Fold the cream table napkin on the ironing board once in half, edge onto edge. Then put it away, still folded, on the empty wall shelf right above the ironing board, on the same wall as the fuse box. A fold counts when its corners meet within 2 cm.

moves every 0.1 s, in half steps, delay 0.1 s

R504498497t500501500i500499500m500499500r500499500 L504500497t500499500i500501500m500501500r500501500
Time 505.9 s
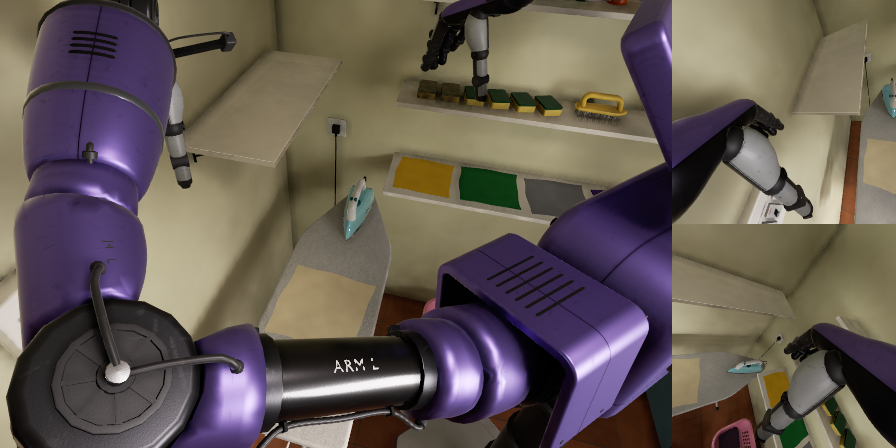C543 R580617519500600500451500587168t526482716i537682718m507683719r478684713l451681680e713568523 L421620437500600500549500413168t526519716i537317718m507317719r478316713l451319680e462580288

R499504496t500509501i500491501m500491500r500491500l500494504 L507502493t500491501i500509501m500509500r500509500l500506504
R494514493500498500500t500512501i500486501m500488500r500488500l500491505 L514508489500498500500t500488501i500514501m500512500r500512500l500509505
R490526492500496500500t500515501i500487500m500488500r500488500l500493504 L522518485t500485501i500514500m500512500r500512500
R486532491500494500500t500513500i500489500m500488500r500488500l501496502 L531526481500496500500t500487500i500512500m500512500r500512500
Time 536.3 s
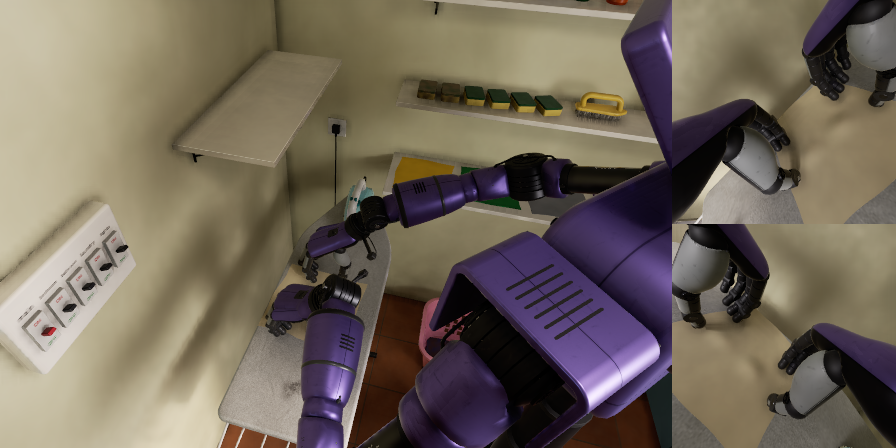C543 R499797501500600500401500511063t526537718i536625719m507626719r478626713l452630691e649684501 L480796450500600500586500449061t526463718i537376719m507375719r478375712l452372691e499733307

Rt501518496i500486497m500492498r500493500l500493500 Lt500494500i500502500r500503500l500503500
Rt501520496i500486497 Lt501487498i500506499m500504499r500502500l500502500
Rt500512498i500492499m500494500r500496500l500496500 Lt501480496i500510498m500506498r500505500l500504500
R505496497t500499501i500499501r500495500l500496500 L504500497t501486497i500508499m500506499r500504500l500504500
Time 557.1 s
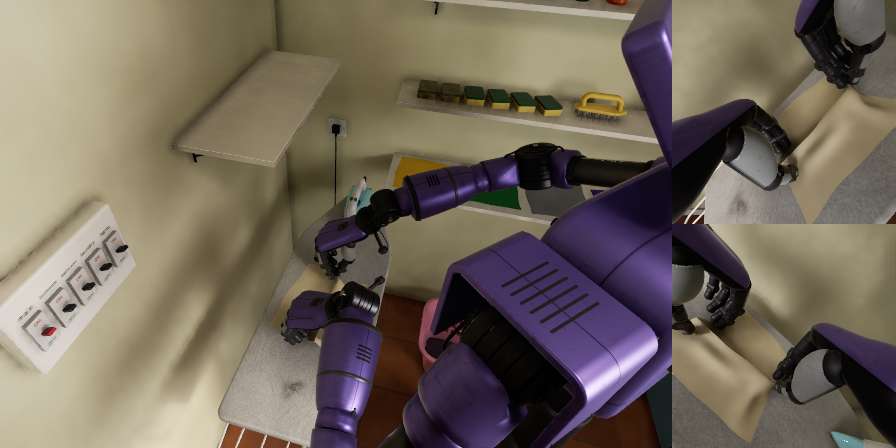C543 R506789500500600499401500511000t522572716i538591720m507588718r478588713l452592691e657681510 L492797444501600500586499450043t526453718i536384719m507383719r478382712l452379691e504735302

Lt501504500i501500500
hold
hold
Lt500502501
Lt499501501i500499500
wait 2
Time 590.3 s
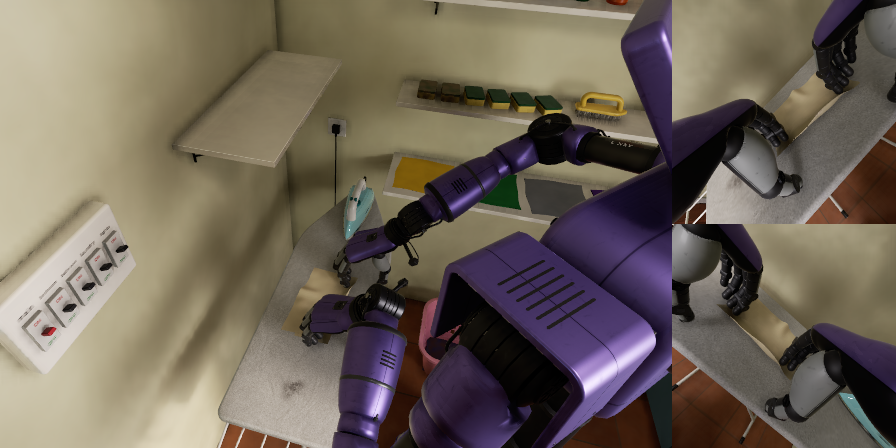C543 R532796495503600499401503514088t526525718i537639720m507639719r478640713l452643692e668666523 L509796439503600498586497449088t526475717i537361719m507361719r478360713l452357691e513740302

hold
R507500494 L503498495
R513500493 L509498494
R516500491 L515500493
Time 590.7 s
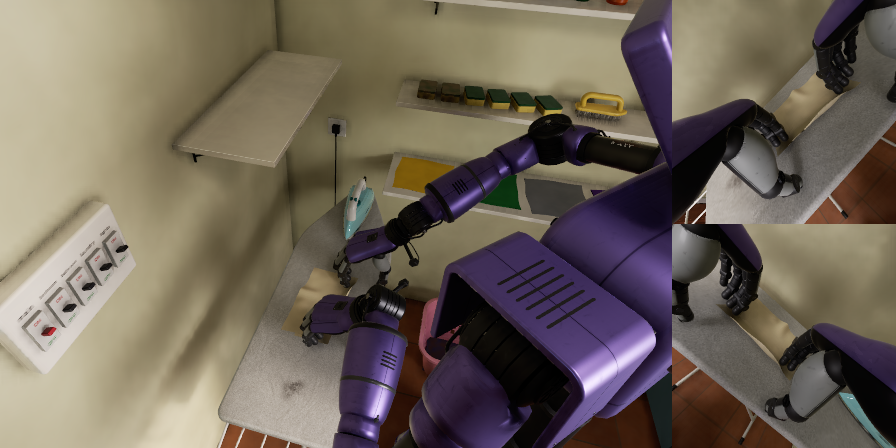C543 R532796495503600499401503515088t526525718i537639720m507639719r478640713l452643692e669666523 L509796439502600498586497449088t526475717i537361719m507361719r478360713l452357691e513740301

R518500490 L516500491
R518500490 L516500491
R518500490 L516500491
R517500492500500498500 L515500493
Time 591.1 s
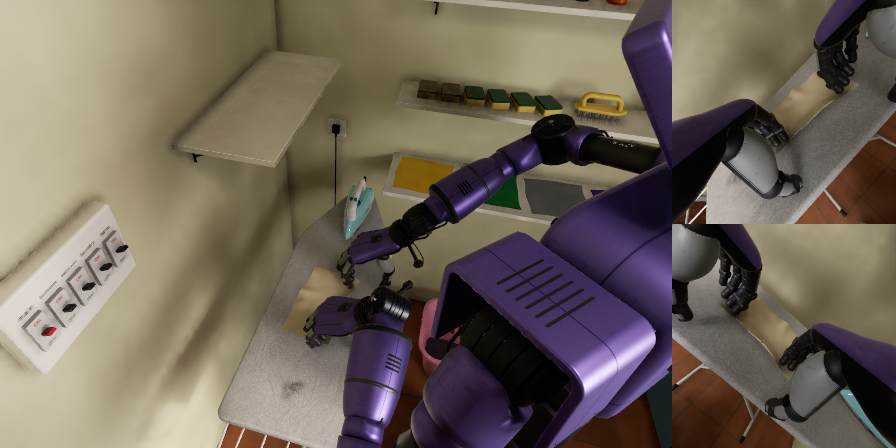C543 R535796494502600500401502515088t526525718i537639720m507639719r478640713l452643692e672667524 L512796438502600499586497450088t526475717i537361719m507361719r478360713l452357691e515740300

R515500495 L511498494
hold
L504500497
L502500498
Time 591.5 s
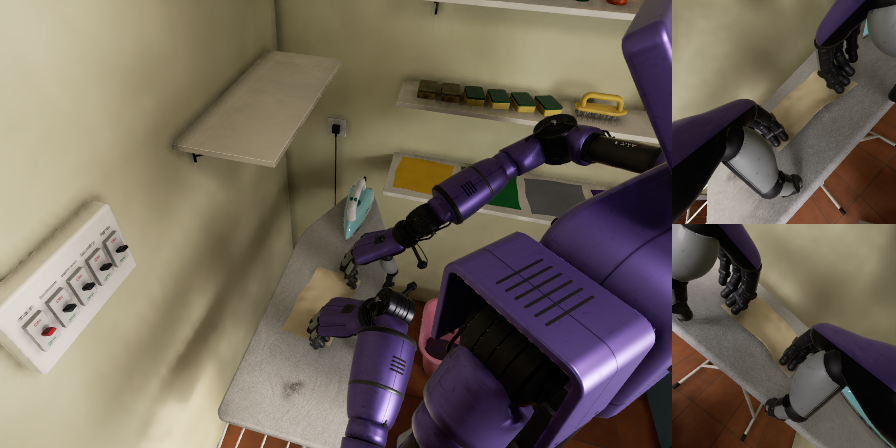C543 R538796493502600499401503515088t526525718i537639720m507639719r478640713l452643692e674667525 L514796437502600499586498450088t526475717i537361719m507361719r478360713l452357691e516741299

hold
hold
hold
R502492498 L498492498
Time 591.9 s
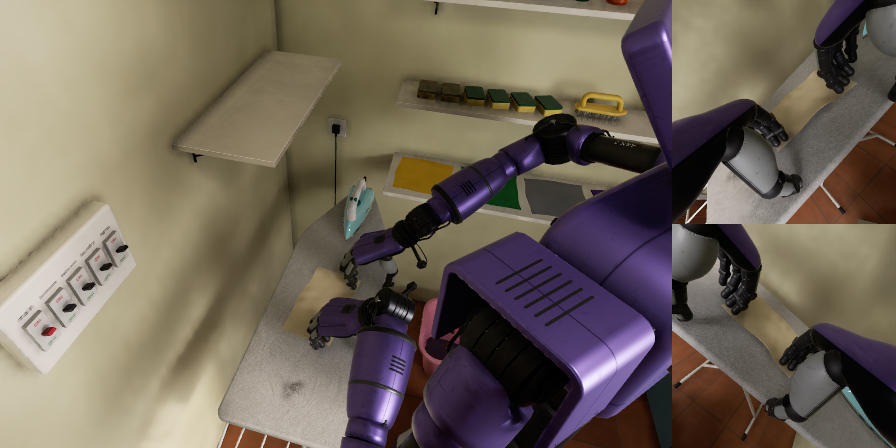C543 R537796493503600499401503515088t526525718i537639720m507639719r478640713l452643692e673667525 L514796437502600498586497449088t526475717i537361719m507361719r478360713l452357691e516741300

R500488498 L496486501
R493490497 L489488504
R489496498 L483496506
R489502498 L483502506
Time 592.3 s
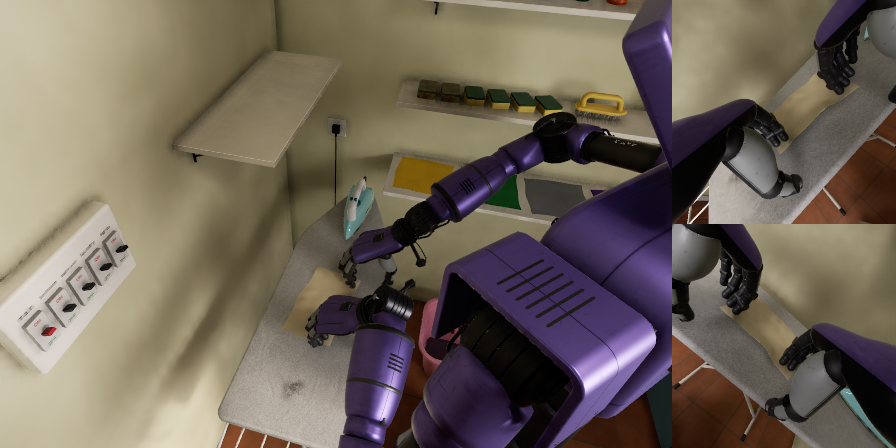C543 R536794493503600499401503515088t526525718i537639720m507639719r478640713l452643692e673666525 L513794438502600498586497450088t526475717i537361719m507361719r478360713l452357691e515741300

R492506500 L488506502
R500510498 L496508501
R503510495 L500510498
R503508495
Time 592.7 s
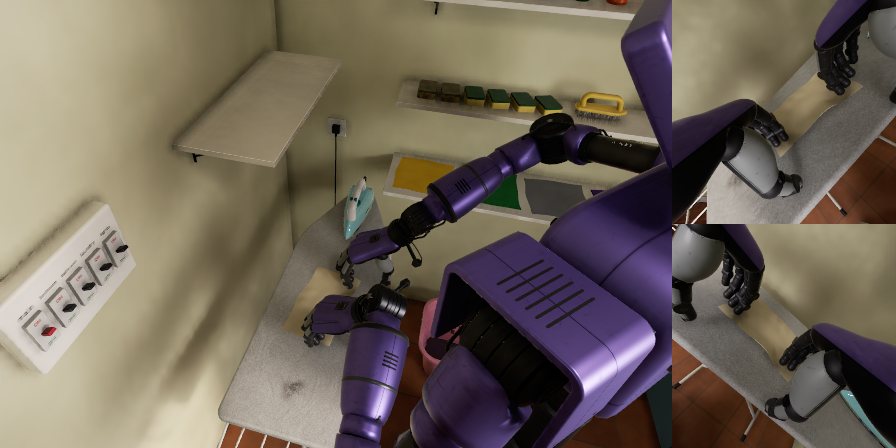C543 R534796493504600499401504515088t526525718i537639720m507639719r478640713l452643692e670666523 L510796439503600498586497449088t526475717i537361719m507361719r478360713l452357691e514740301

L502502498
Le492502522
hold
hold
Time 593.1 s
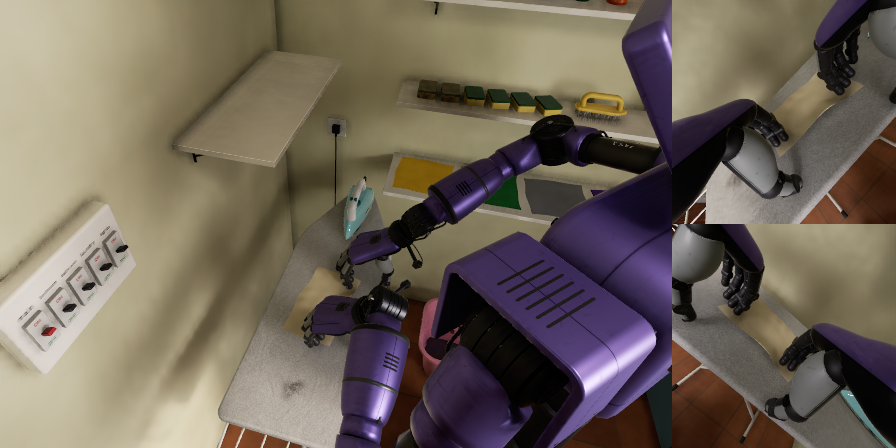C543 R534796493503600499401503515088t526525718i536639720m507638719r478640713l452643692e671667523 L510796439502600499586498449088t526475717i537361719m507361719r478360713l452357691e514740301

R507502494 L505500497
R511502492 L509500494m500500501
R514504491m500501500 L513502493
R519504492 L514502491
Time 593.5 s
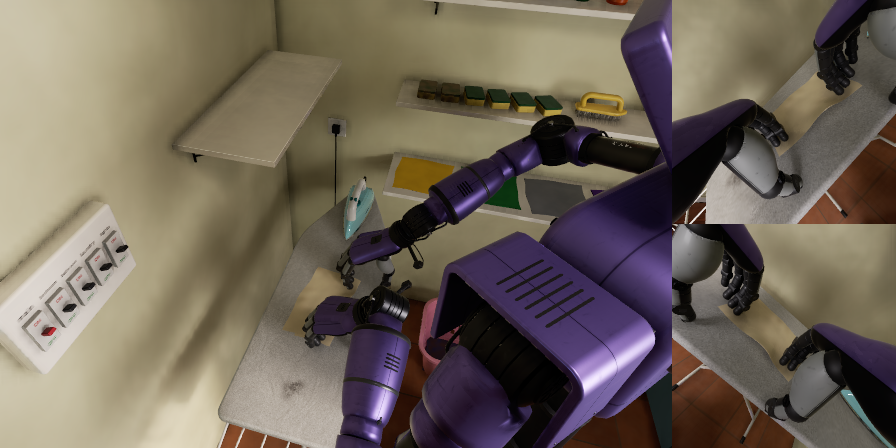C543 R535796493502600500401502515089t526525718i536639720m507640719r478640713l452643692e671667524 L511796438502600499586498449089t526475717i537361719m507360719r478360713l452357691e514740301

R519504492 L514502491
R519504492 L514502491
R517502492 L513502493
R515502493m500498501 L511502494m500502499
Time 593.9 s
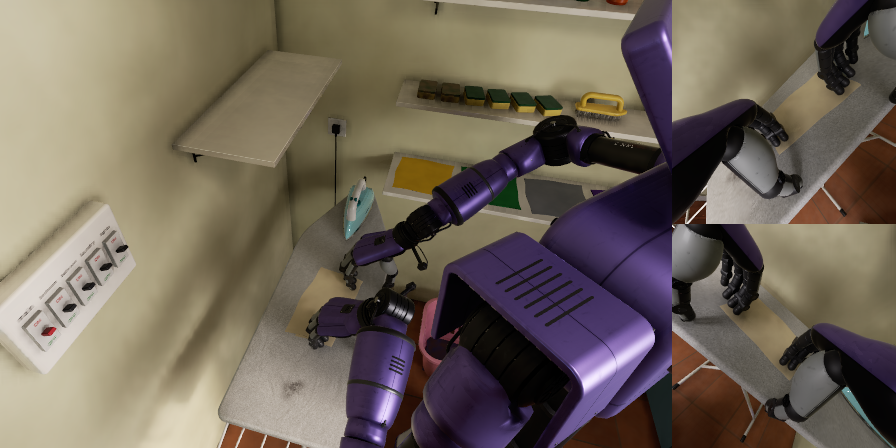C543 R538796492502600500401502515089t526524718i536639720m507641719r478640713l452643692e674668524 L514796437502600499586498450089t526475717i537361719m507359720r478360713l452357691e515741300

Lm500503499
Rm500497501
R505504495m500497500
Rm500496500
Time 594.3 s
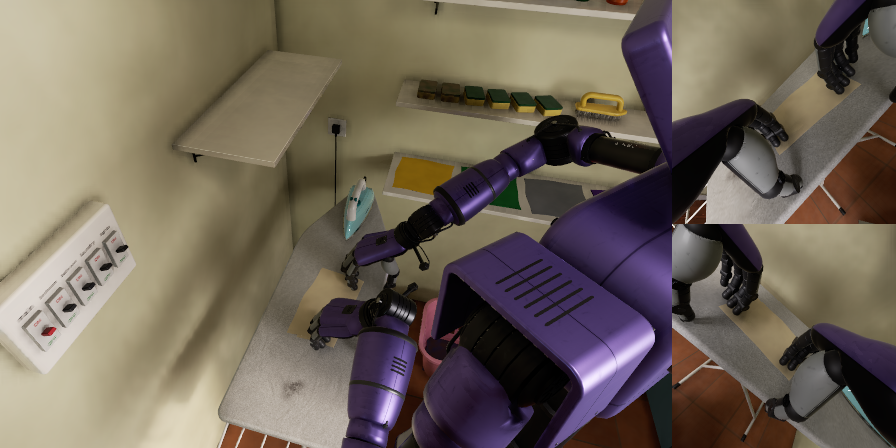C543 R538796492502600500401502515089t526524718i536639720m507641720r478640713l452643692e675668525 L515796437502600499586498450088t526475717i537361719m507361719r478360713l452357691e516741299

Rm500496499
R509504494 L505500497
R511504494 L507500494
R515504493 L509500494
R517504492 L511500494
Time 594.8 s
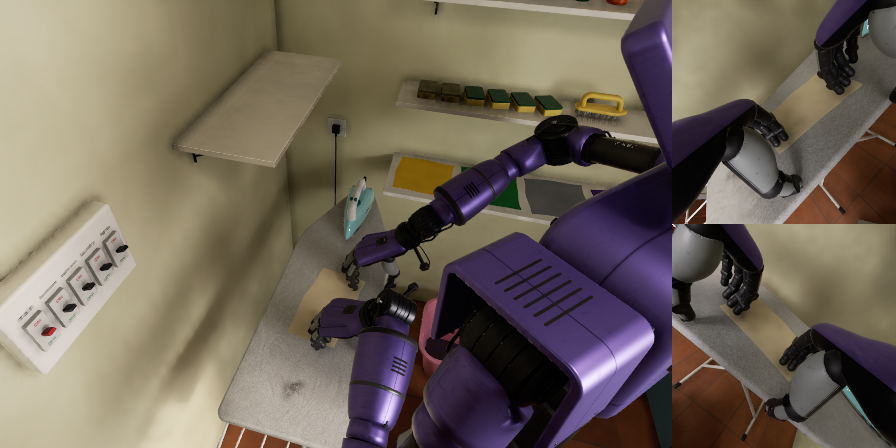C543 R539796492502600500401502515088t526524718i536639720m507638719r478640713l452643692e675668525 L515796436502600499586498450088t526475717i537360719m507362719r478360713l452357691e516741299

R517502492 L513500493
R515502495m500499500 L513500493i500501500m500500501
R515504495 L513500493
R515502493 L511500494i500502500
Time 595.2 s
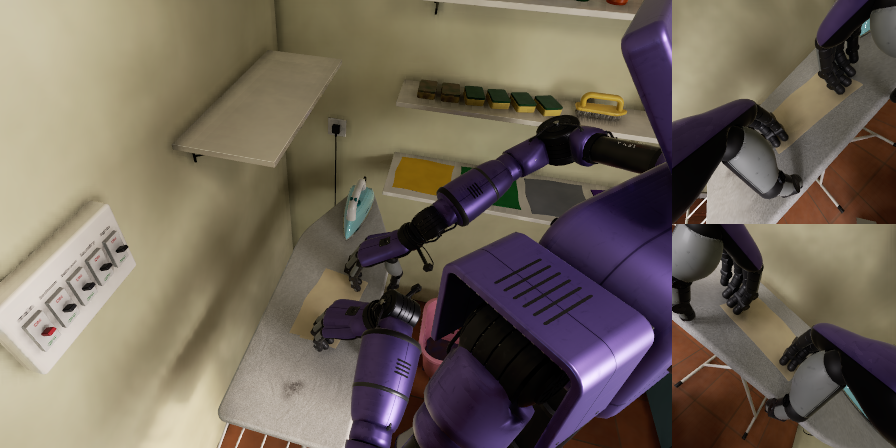C543 R541796491502600500401502515088t526524718i536639720m507638719r478640713l452643692e677669526 L518796435502600499586498450088t526475717i537360719m507362719r478360713l452357691e518741298

R517502492 L511502492i500501500
R517504492 L511502492
R513502493m500499500 L511502492i500499500
R511502494m500499500 L509502494m500501499
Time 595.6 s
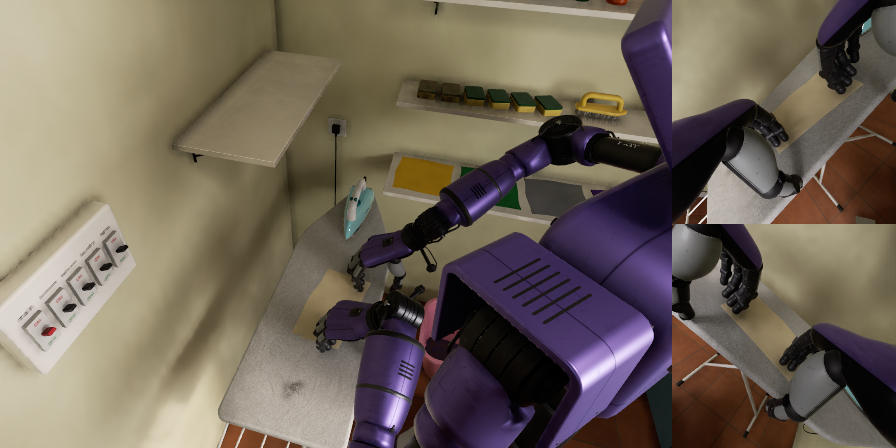C543 R544796490502600500401502515088t526524718i536639720m507639719r478640713l452643692e679669527 L520796434502600499586498449088t526475717i537362719m507361720r478360713l452357691e519742298

Rm501500500
hold
hold
hold
Rm499500500
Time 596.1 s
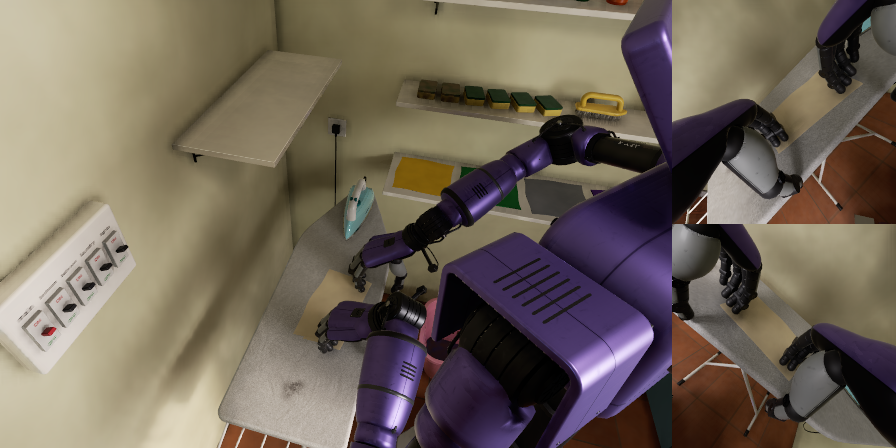C543 R545796490502600500401502515089t526524718i536639720m507639719r478640713l452643692e680669527 L521796434502600499586498449088t526475717i537361719m507361719r478360713l452357691e519742298

hold
R505500495 L501496496
R505494497 L501492496
R502490498 L500490500
R498488498500502500500 L496490503
R490492500500506500500 L491492508500498500500
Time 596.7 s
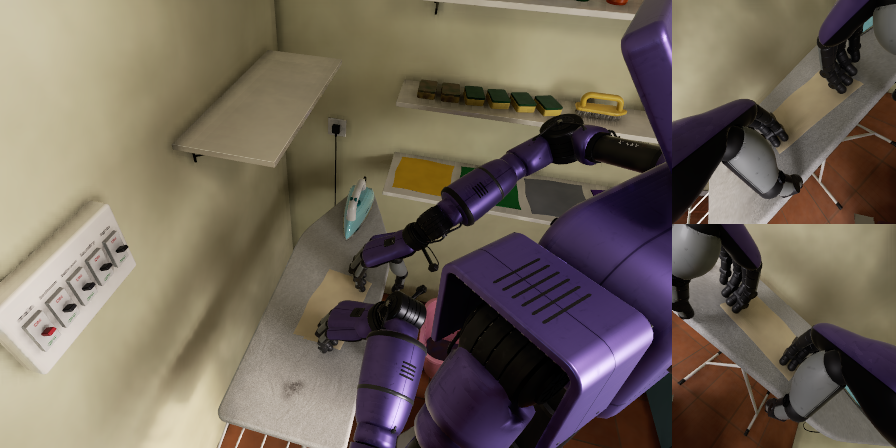C543 R545795490503600499401503515089t526524718i536639720m507639719r478640713l452643692e680668527 L521795434502600499586497450088t526475717i537361719m507361719r478360713l452357691e519742298

R484498501500510498500 L484496511500496500500e490504539
R480500502500512498500 L480498514
R480498502500512500500 L478498515500498500500m500499500
R486498501502510500500 L484498509
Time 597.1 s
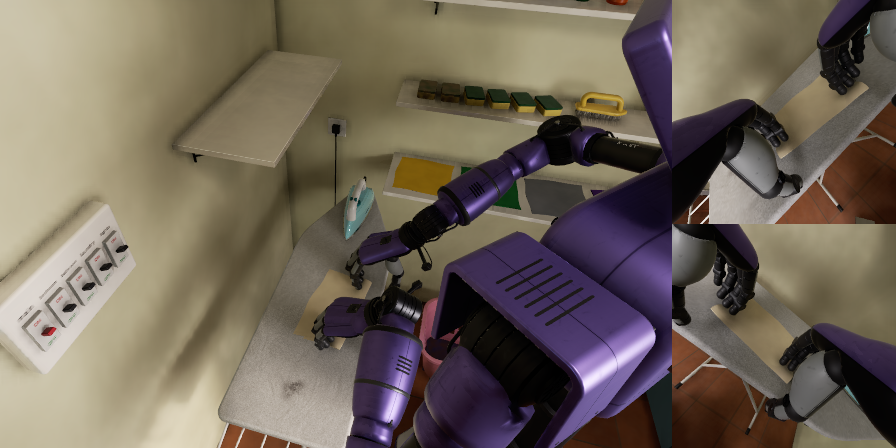C543 R541794491503600498402504522089t526524718i536639720m507639719r478640713l452643692e677669526 L517794437502600498587497451088t526475717i537361719m507361719r478360713l452357691e518742301

R492498500502506502500 L491496506502498502500
R496498499 L496496503502498502500
hold
L502500498
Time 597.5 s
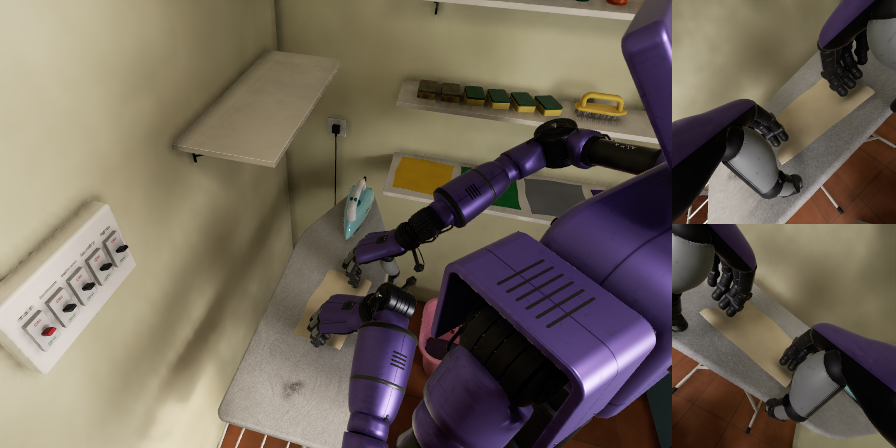C543 R539794491503600499404504527089t526524718i536639720m507639719r478640713l452643692e675670524 L515794439503600499588497452088t526475717i537361719m507361719r478360713l452357691e517742303

hold
hold
R502500498500498500500 L499500496500502500500
R500504502500496500500 L497504495500504500500
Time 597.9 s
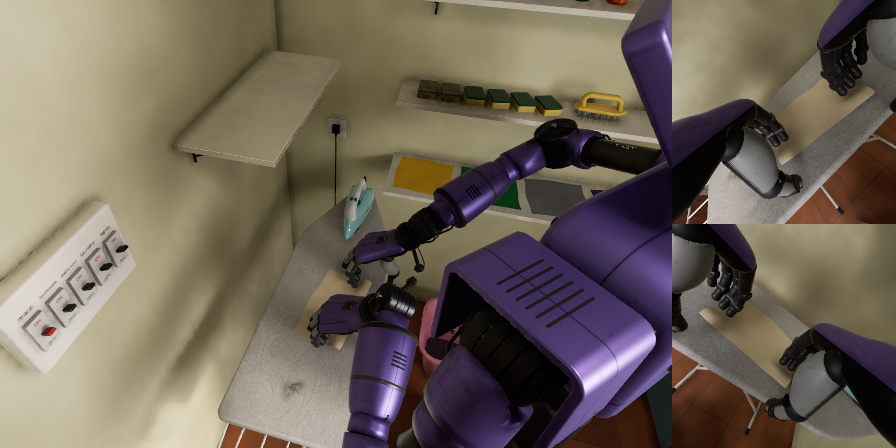C543 R539794492503600499404503527089t526524718i536639720m507639719r478640713l452643692e675670524 L515794439503600499588497452088t526475717i537361719m507361719r478360713l452357691e517742302

R501506504500496500500 L497506495500504500500
R502506502500496500500 L499508494500504500500
R502506498 L499506496
R504504497 L501504496
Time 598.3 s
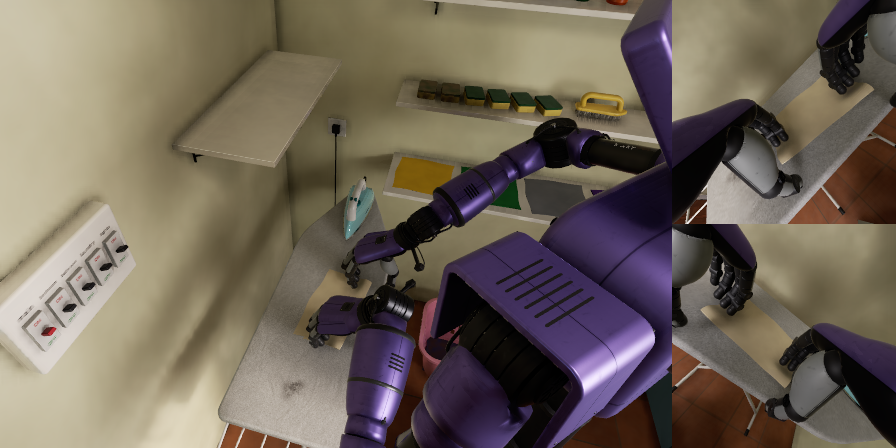C543 R538796493503600499403503524089t526524718i536639720m507639719r478640713l452643692e675670524 L514796438503600498586497450088t526475717i537361719m507361719r478360713l452357691e516741301

hold
R507502494 L504502497
R509502494m501500501 L507502496
R511502494 L511500494m500501501
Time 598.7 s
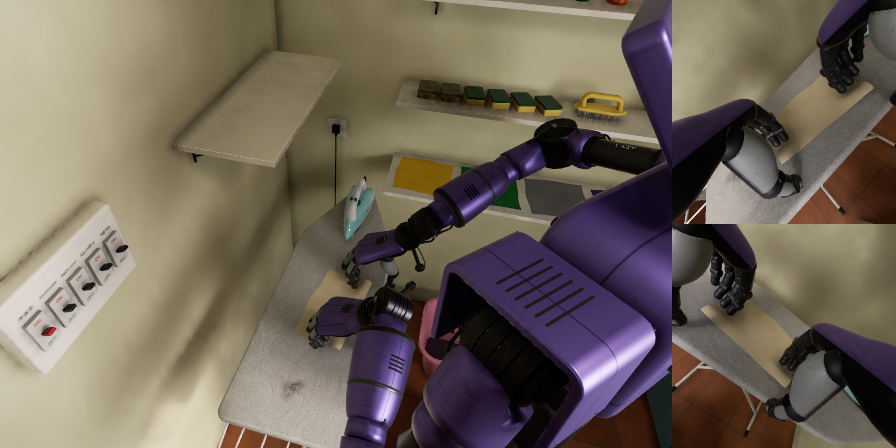C543 R539796493503600499403503524088t526524718i536639720m507639719r478640713l452643692e675670524 L514796438502600498586497449088t526475717i537361719m507360719r478360713l452357691e516741300

R513502493 L513500493
R515504493 L513502493
R515504493 L513502493
R515502493m500499500 L513502493
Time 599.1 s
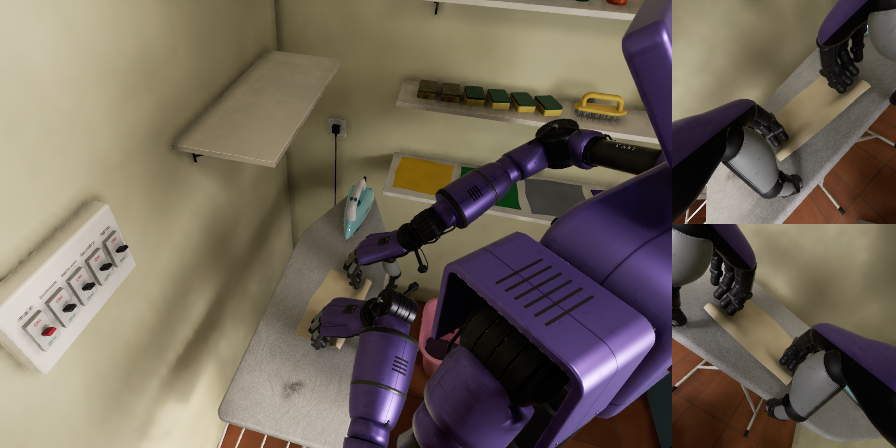C543 R540796492502600499403502524089t526524718i536639720m507640720r478640713l452643692e677671525 L516796437502600499586498450088t526475717i537361719m507360720r478360713l452357691e517741300

R515502493 L513502493m500502500
R515502493 L511502494
Rm500499499 L509502494
R505502495
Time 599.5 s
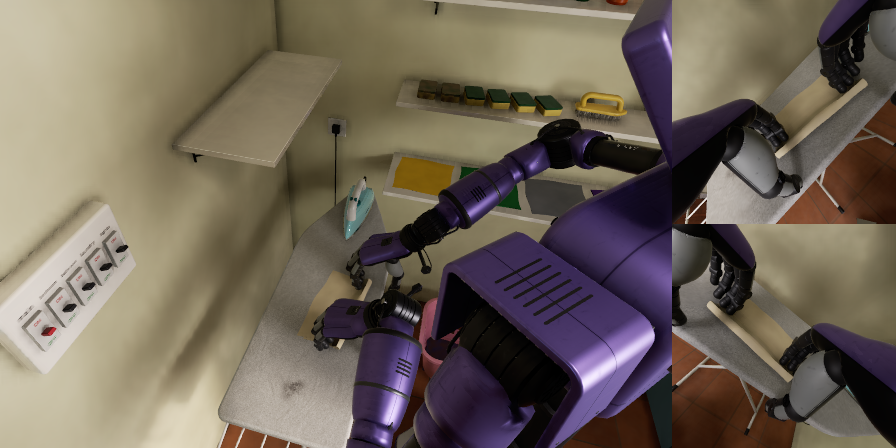C543 R543796491502600499403502524089t526524718i536639720m507640720r478640713l452643692e679671525 L518796436502600499586498450088t526475717i537361719m507360720r478360713l452357691e518742299

Rm499499499
hold
Lm500502499
R505502495 L504502497
R509502494 L505502495
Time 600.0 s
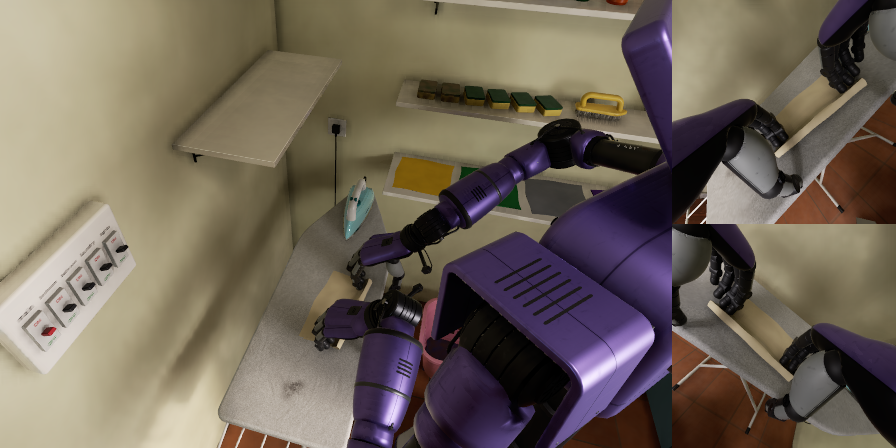C543 R543796491502600499403503524089t526524718i536639720m507639719r478640713l452643692e679671525 L518796436502600499586498449088t526475717i537361719m507361719r478360713l452357691e518742299

R511502494i501499500m500500501 L509500494
R513502491 L511500494
R514500491 L509500494
R515502493i500499499m501499500 L507500494m500501501
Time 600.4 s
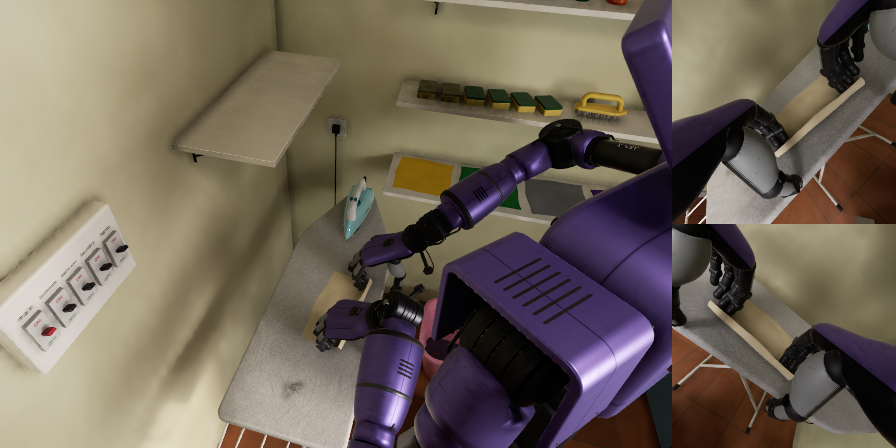C543 R544796490502600499403502524089t526524718i537639720m506640719r478640713l452643692e680672526 L520796435502600499586497449088t526475717i537361719m507361719r478360713l452357691e519742298

R515502495 L509500494
R515502493 L509502494e494504522
R514502491i500501501 L511502492
R514502491 L509502492
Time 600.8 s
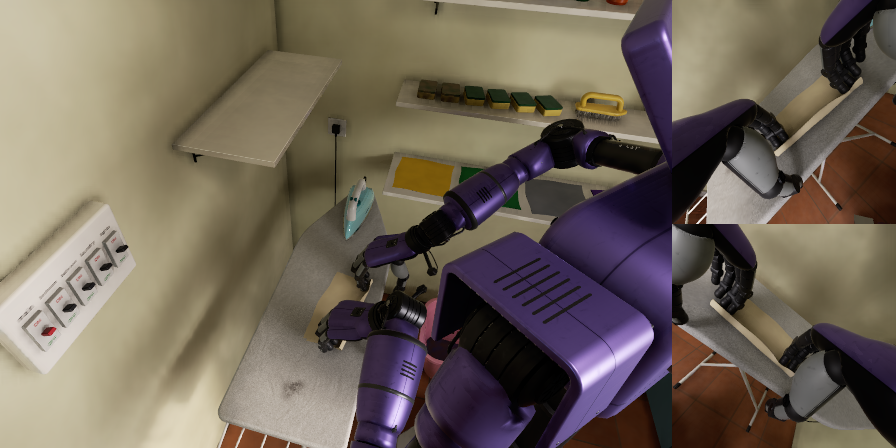C543 R547796489502600499403502524088t526524718i537638719m507639719r478640713l452643692e682672526 L521796434502600499586498449088t526475717i537361719m507361719r478360713l452357691e519742298

R513502491 L509502494
R511502492 L509502494
hold
Lm501501500
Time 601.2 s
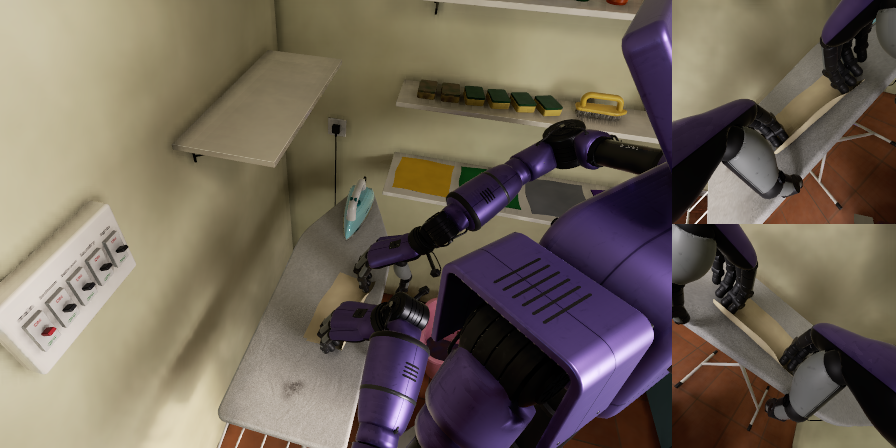C543 R549796488502600499403502524089t526524718i537640720m507639719r478640713l452643692e684673527 L522796433502600499586498449088t526475717i537361719m507361720r478360713l452357691e520742297

hold
Ri499499499m499499500
hold
R505500497 L506498499m500501500
R505496497m500499500 L506494499
